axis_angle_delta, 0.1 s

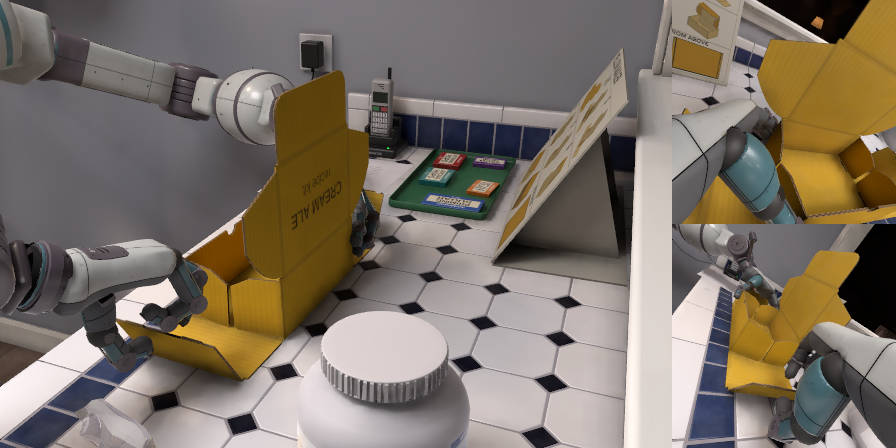R 712 -90 56, 14 31 -94, 38 86 34, 17, tips 24 31 133, 26 83 135, 8 54 93. L 714 240 52, -1 -83 -56, -100 -5 8, 119, tips 22 22 146, 30 -136 149, 6 -136 150. Base. Camera 1149 -580 474, -39 82 -41, 90 43 0

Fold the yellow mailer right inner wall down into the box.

right position: 0.0 0.0 0.0; gripper: 1.2; thumb: 0.0 0.2 0.0; index: 0.1 -0.5 0.0; middle: 0.0 0.0 0.0
left position: 0.0 0.0 -0.1; rotation: -0.31 0.94 0.14 0.2; thumb: -0.1 -0.3 0.1; index: -0.1 0.5 0.2; middle: 0.0 0.3 0.1
base: 0.0 0.0 0.0
